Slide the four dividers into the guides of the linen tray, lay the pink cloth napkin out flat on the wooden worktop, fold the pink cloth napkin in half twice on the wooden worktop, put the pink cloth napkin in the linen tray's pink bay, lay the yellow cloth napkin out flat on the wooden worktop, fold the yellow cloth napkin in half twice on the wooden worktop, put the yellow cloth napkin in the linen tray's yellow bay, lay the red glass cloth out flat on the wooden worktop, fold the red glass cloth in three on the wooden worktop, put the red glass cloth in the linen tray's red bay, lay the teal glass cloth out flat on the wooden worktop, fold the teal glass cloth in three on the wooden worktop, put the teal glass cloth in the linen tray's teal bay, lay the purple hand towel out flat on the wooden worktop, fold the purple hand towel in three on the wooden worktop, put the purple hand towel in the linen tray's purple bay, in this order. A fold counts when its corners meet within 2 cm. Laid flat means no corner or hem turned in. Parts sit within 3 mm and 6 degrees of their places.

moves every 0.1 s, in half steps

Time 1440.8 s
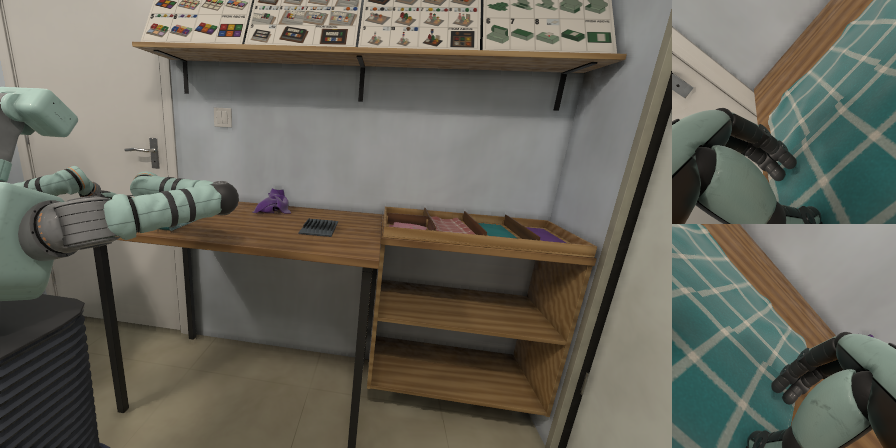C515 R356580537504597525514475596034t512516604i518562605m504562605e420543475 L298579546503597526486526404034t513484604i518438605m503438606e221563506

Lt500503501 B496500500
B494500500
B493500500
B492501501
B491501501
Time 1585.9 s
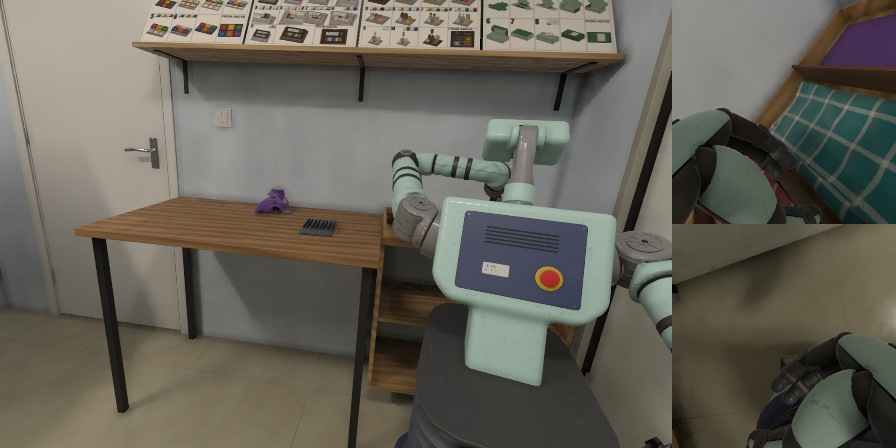C515 R665685413476531592524594475033t513516604i518562605m503562605e652586347 L639557538507599515462517409034t513484604i518438605m503438605e555517532

L482456488498500502500
L482456486498500502500
L482458488
L482460488498502500500
L485464490
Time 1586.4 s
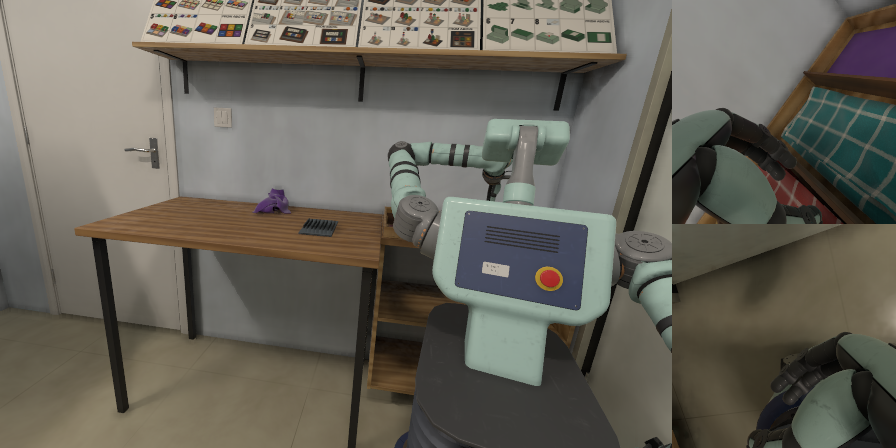C515 R665685413476531592524594475033t513516604i518562605m503562605e652586347 L635546535506599514461515409034t513484604i518438605m503438605e551510529

L487472492
L493484495
hold
L498496498
hold
L500498496t499501500i500498500m500498500
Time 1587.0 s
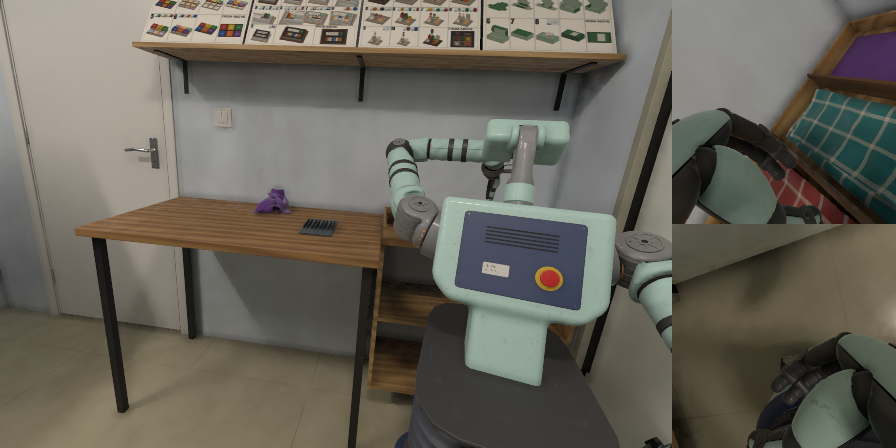C515 R665685413476531592524594475033t513516604i518562605m503562605e652586347 L633543534506599513461515409034t513484604i518438605m503438605e549508528

L503506494498496500500
L507512489498492500500t500503500i500497500m500497500
L512518484498490500500t500504500i500497500m500496500
L516520480498486502500t500503500m500498500
L517524478498486502500t500505500i500495500m500495500
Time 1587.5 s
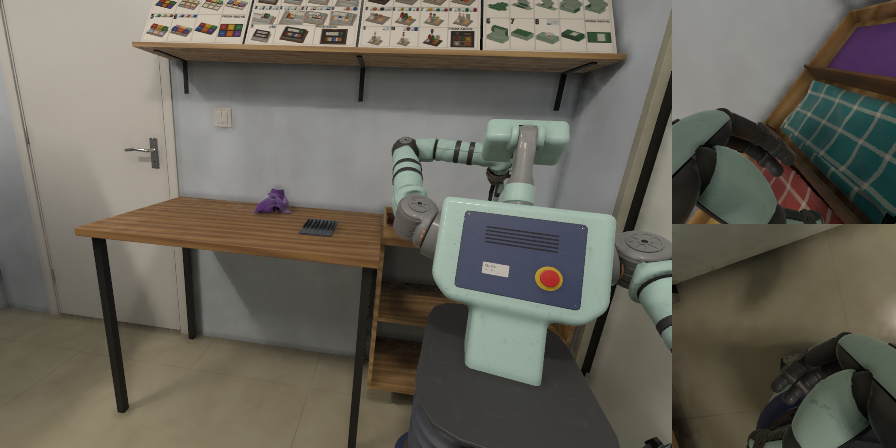C515 R665685413476531592524594475033t513516604i518562605m503562605e652586347 L636547531504599512468513406041t513488604i518434605m503434605e555506526

L519526476500486500500t500502500i500498500m500498500
L519526476498484500500t500506500i500494500m500494500
L519526476498484500500t500502500i500498500m500498500
L517528476498486500500t500507500i500493500m500493500
L515526478498486500500
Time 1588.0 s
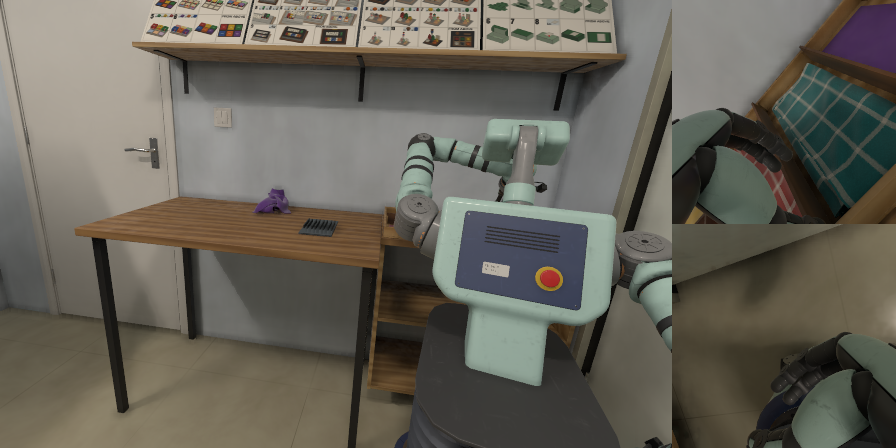C515 R665685413476531592524594475033t513516604i518562605m503562605e652586347 L641555524501599511482511402052t513493604i518428605m503428605e567503523

L510526483
L507528487498498500500
L505530489e517522510
L503530492
L503528492
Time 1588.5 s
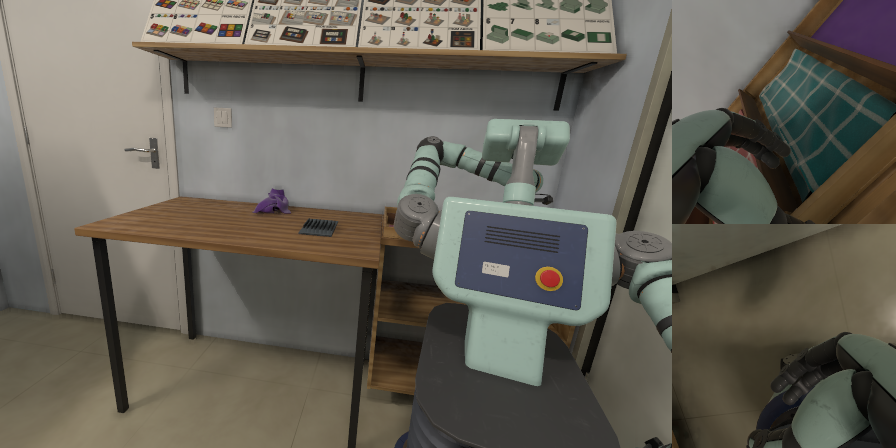C515 R665685413476531592524594475033t513516604i518562605m503562605e652586347 L644564521501600509486509401061t512497604i518424605m503424605e573506523

L503526492498500500500
L501522494
L502518496
L500518496
L498516496
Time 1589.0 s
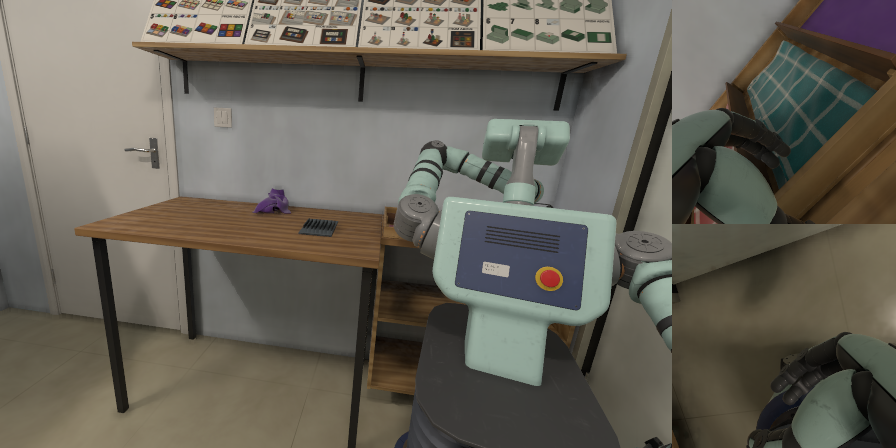C515 R665685413476531592524594475033t513516604i518562605m503562605e652586347 L645570520500600509486509401061t512497604i518424605m503424605e576508523

L498514498
L498512498
L498510498
L498508498
L498504498
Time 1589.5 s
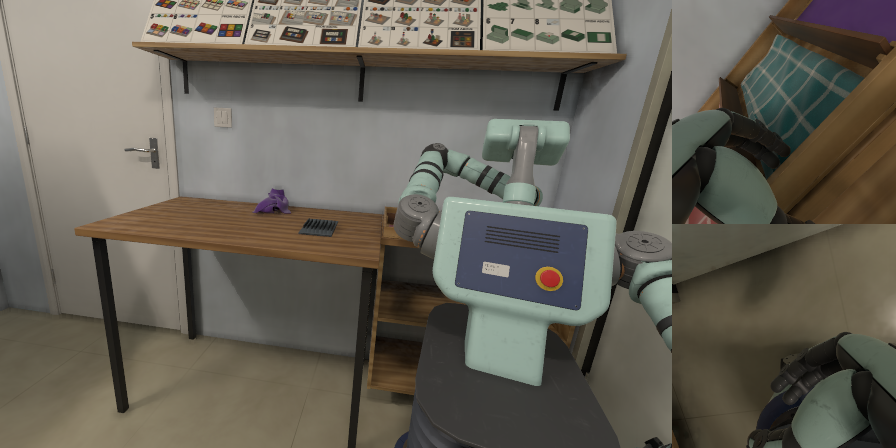C515 R665685413476531592524594475033t513516604i518562605m503562605e652586347 L645575519500600509486509401061t512497604i518424605m503424605e577510524

hold
hold
hold
L498500498
L498504498
L498506500
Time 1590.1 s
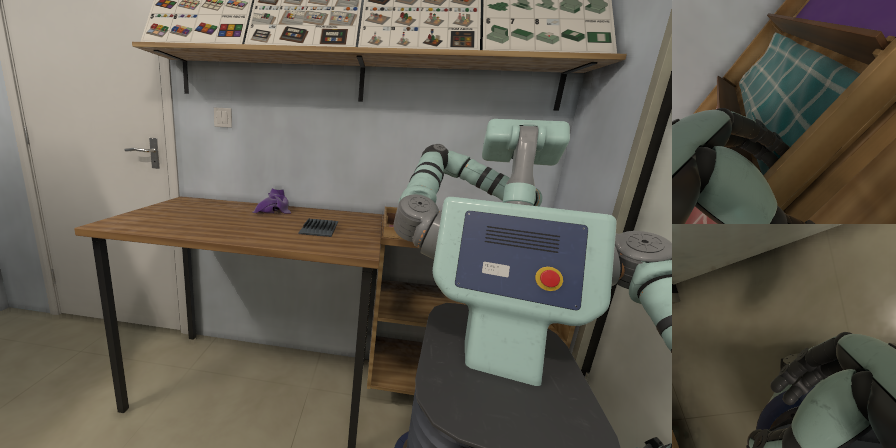C515 R665685413476531592524594475033t513516604i518562605m503562605e652586347 L645576519500600509486509401061t512497604i518424605m503424605e578511524

L500506500
L500506500
L500506500
L500506500
L498506500
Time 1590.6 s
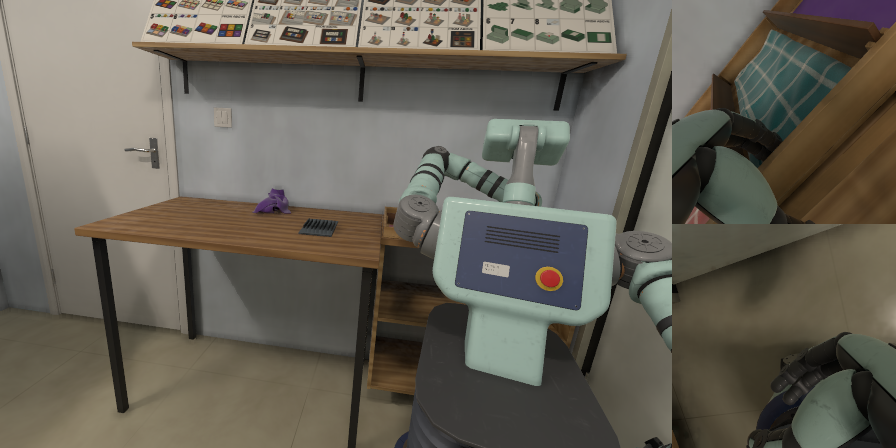C515 R665685413476531592524594475033t513516604i518562605m503562605e652586347 L646579520500600509486508401061t512497604i518424605m503424605e579512525

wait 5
L498498498
hold
hold
L498498500
hold
L498500498
hold
hold
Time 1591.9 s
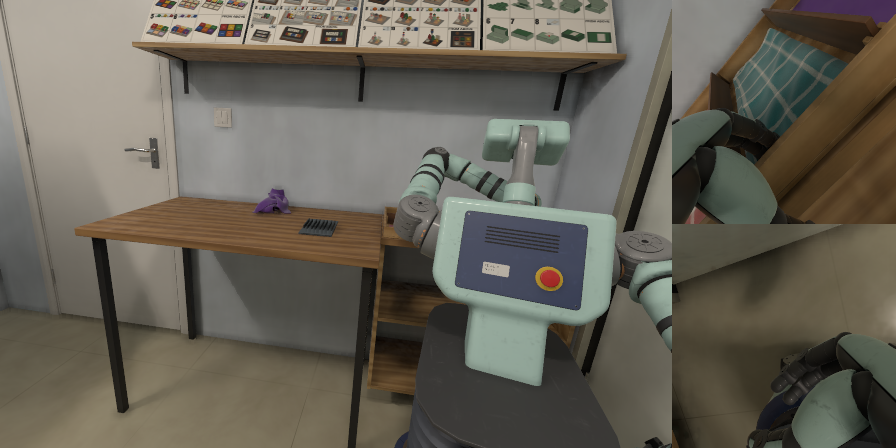C515 R665685413476531592524594475033t513516604i518562605m503562605e652586347 L645580520500600509486509401061t512497604i518424605m503423605e579513525

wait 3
L496498498
hold
L496498500
L496500500
L494500499
hold
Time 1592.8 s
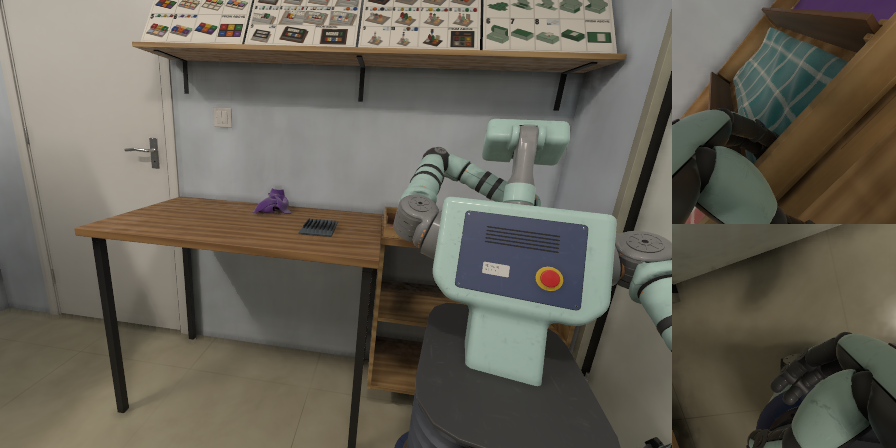C515 R665685413476531592524594475033t513516604i518562605m503562605e652586347 L645580520500600509486509401061t512497604i518424605m504423605e579513525

L494498499
Lm500501500
hold
L496498498
L494498499
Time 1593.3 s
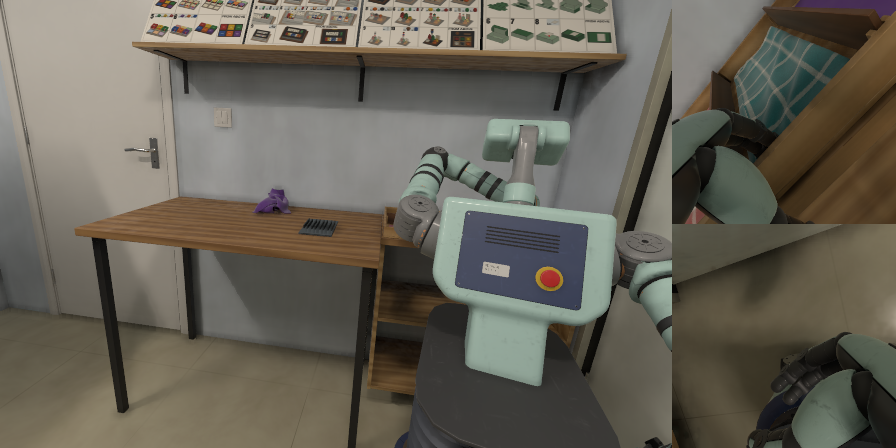C515 R665685413476531592524594475033t513516604i518562605m503562605e652586347 L644580520500600509485509401061t513498604i518424605m504424605e578513525

Lm499501500
L496498500
L494498501
hold
L496496498
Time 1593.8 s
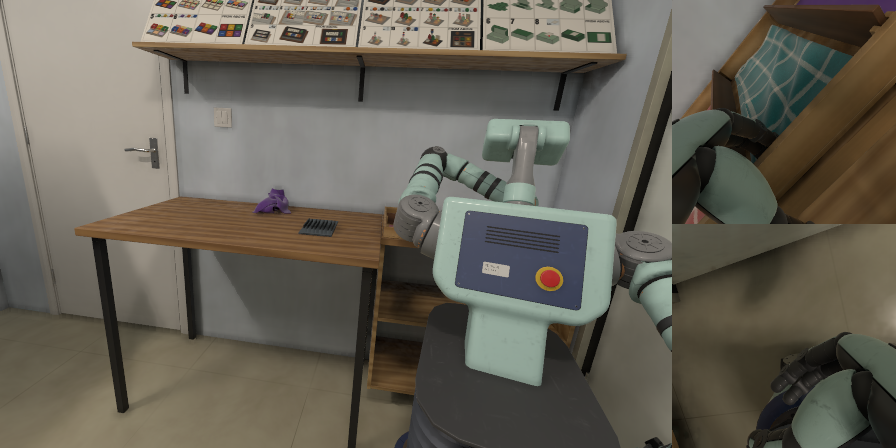C515 R665685413476531592524594475033t513516604i518562605m503562605e652586347 L643580520500600509485509401061t513498604i518424605m503424605e577513525

L496498498
L494498499
Lm500500501
hold
hold
hold
Lm500499500
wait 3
L496498498
hold
L496496500
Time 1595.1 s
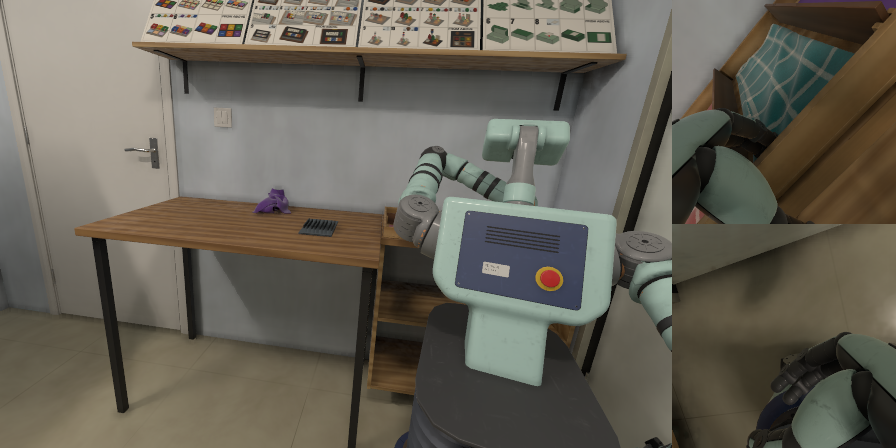C515 R665685413476531592524594475033t513516604i518562605m503562605e652586347 L643580520500600509486509401061t513498604i518424605m504424606e577513525

L498494500
L498492500m499499499
L498490500m500500499
L498488498
L498490498
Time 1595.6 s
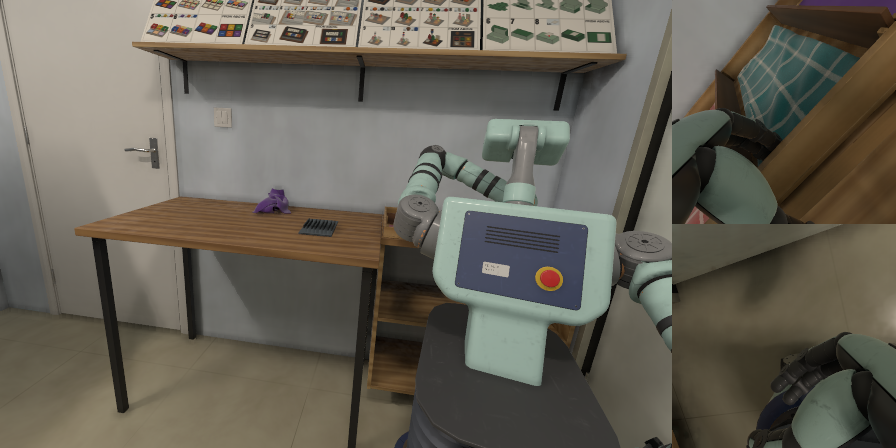C515 R665685413476531592524594475033t513516604i518562605m503562605e652586347 L643579520500600509486508401061t513498604i518424605m503423605e576512525

hold
hold
hold
L498484500
L498470500t500499500i500501500m500501500
L496460502502500498500
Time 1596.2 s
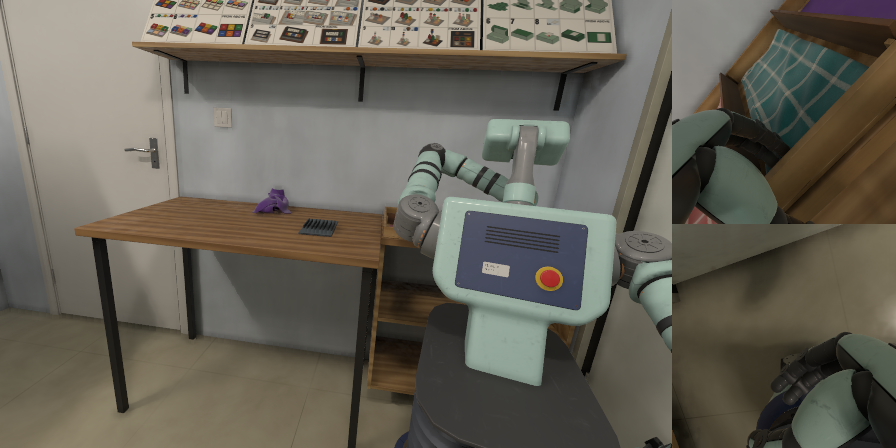C515 R665685413476531592524594475033t513516604i518562605m503562605e652586347 L643575520500600509486509401061t513498604i518424605m503424605e575510524

L497454504t500498500
L497448506502500500500i500501500m500501500
L493448507502500500500t500497500i500503500m500503500
L489450509504504500500t500495500m500501500
L486452514504508500500t500491500i500505500m500503500
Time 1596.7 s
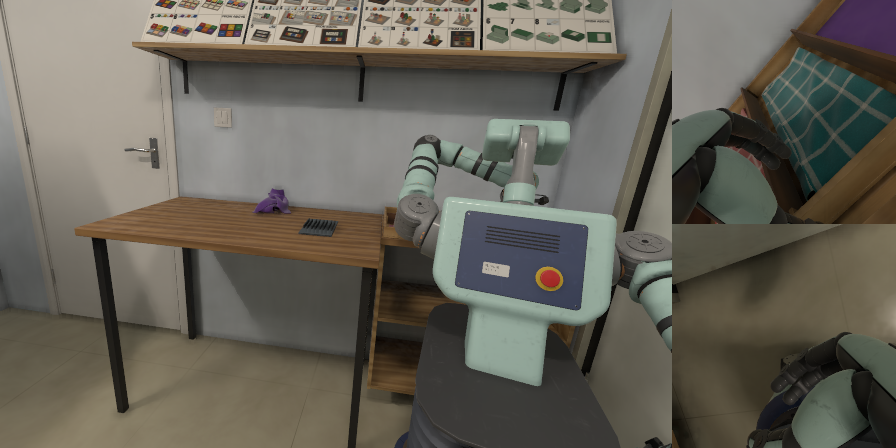C515 R665685413476531592524594475033t513516604i518562605m503562605e652586347 L641562523501599511484511402055t513494604i518427605m503426605e569504522

L482454520502512500500t500497500m500504500e459506515
L481456522502516500500t500496500i500503500m500503500
L481458522502516500500t500499500i500502500
L479460523502516500500t500496500i500505500m500505500
L479458523504516498500t500496500i500505500
